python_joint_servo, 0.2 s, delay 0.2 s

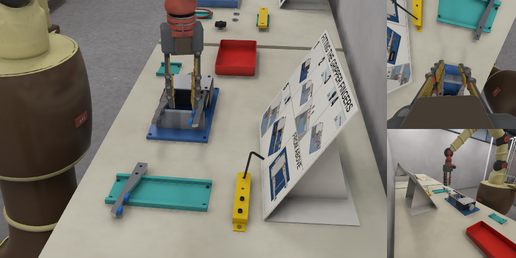R joints 10 11 32 94 0 43 53, 565 -99 146, 0 -1 -100, -89 -45 0, 40. Torso joints 254. Base. Camera 984 -1097 691, -32 80 -50, 93 36 -1
arm.servo_j([0.182, 0.190, 0.561, 1.638, -0.008, 0.747, 0.926])
arm.gripper.move(0.040)
torso.move(0.254)
base.move(0.000, 0.000, 0.000)

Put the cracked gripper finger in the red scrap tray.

arm.servo_j([0.065, 0.047, 0.623, 1.821, 0.000, 0.652, 1.300])
